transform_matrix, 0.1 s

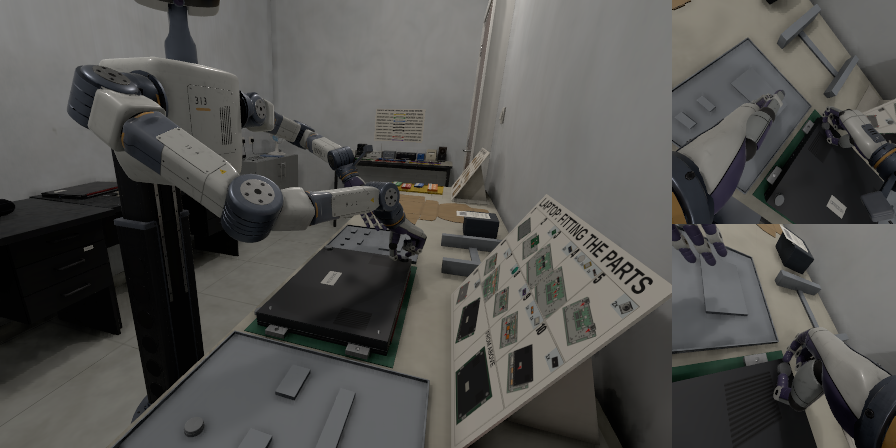R 597 157 21, 1 2 -100, 65 76 2, 10, tips 15 29 107, 19 63 109, 7 45 62, -10 43 56, -22 42 51. L 465 256 111, 30 -81 -50, -54 -58 61, 30, tips 56 -104 74, 27 -143 97, 4 -154 102, -18 -145 97, -40 -123 85. Base. Camera 688 -690 380, -31 90 -30, 94 33 3
right matrix: -0.756 0.654 0.013 0.597 0.654 0.756 0.022 0.157 0.005 0.025 -1.000 0.021; gripper: 0.010; thumb: 0.015 0.029 0.107; index: 0.019 0.063 0.109; middle: 0.007 0.045 0.062; ring: -0.010 0.043 0.056; little: -0.022 0.042 0.051
left matrix: 0.789 -0.537 0.298 0.465 -0.087 -0.578 -0.811 0.256 0.608 0.614 -0.503 0.111; gripper: 0.030; thumb: 0.056 -0.104 0.074; index: 0.027 -0.143 0.097; middle: 0.004 -0.154 0.102; ring: -0.018 -0.145 0.097; little: -0.040 -0.123 0.085
base: 0.000 0.000 0.000

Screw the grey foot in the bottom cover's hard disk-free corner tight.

right matrix: -0.654 0.756 0.012 0.598 0.756 0.654 0.022 0.157 0.009 0.024 -1.000 0.021; gripper: 0.000; thumb: 0.018 0.035 0.103; index: 0.020 0.055 0.104; middle: 0.007 0.044 0.063; ring: -0.011 0.043 0.055; little: -0.021 0.042 0.050
left matrix: 0.790 -0.537 0.298 0.465 -0.087 -0.579 -0.811 0.256 0.607 0.614 -0.504 0.110; gripper: 0.029; thumb: 0.057 -0.104 0.074; middle: 0.004 -0.153 0.103; ring: -0.018 -0.145 0.098; little: -0.040 -0.122 0.085
